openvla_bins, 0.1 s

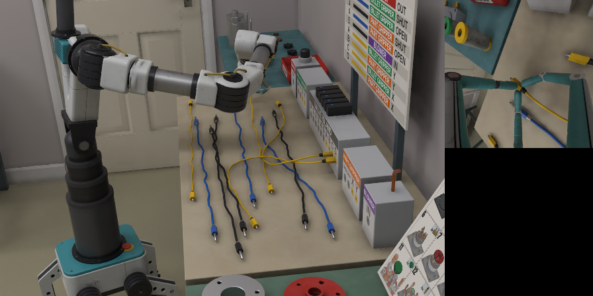R 105 -202 2295, 9 51 86, 0 86 -51, 11, tips 0 -10 164, 12 5 166, -12 5 166. Base. Camera 877, -6 -89 -45

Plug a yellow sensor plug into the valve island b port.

131 131 114 131 138 134 0 128 128 128 128 128 128 128 128 128 128 128 128
